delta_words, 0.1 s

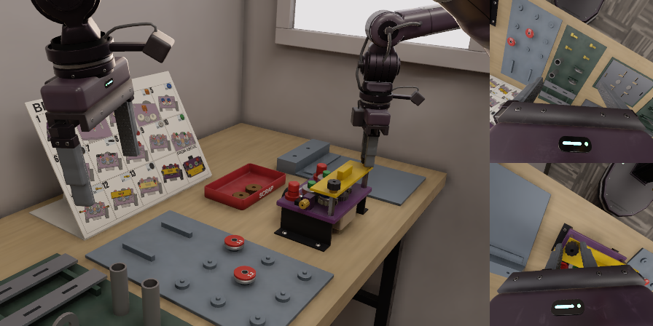R 290 407 1051, 0 100 0, -4 0 -100, 34. L -154 237 550, 11 99 9, -22 11 -97, 110. Base. Camera 541, 1 38 93, 100 -3 0

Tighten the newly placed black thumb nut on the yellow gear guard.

R away 1 ccw 27 L right 0 tipaway 0
